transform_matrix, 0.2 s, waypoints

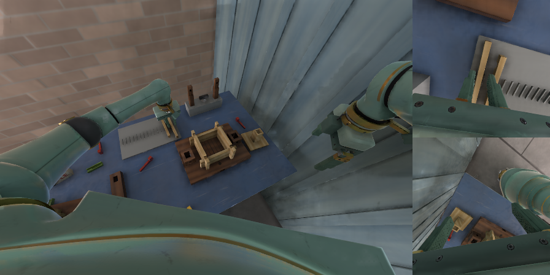R 363 -279 262, 0 0 -100, -98 17 0, 110. L 529 263 59, -1 0 -100, -59 80 0, 23. Base. Camera 118 12 614, 54 9 -84, 17 -99 0
right matrix: -0.173 -0.985 0.005 0.363 -0.985 0.173 0.005 -0.279 -0.005 -0.004 -1.000 0.262; gripper: 0.110
left matrix: -0.804 -0.595 -0.008 0.529 -0.595 0.804 -0.004 0.263 0.009 0.001 -1.000 0.059; gripper: 0.023
base: 0.000 0.000 0.000

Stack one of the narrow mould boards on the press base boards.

left matrix: -0.804 -0.595 -0.004 0.528 -0.595 0.804 -0.003 0.263 0.005 0.000 -1.000 0.058
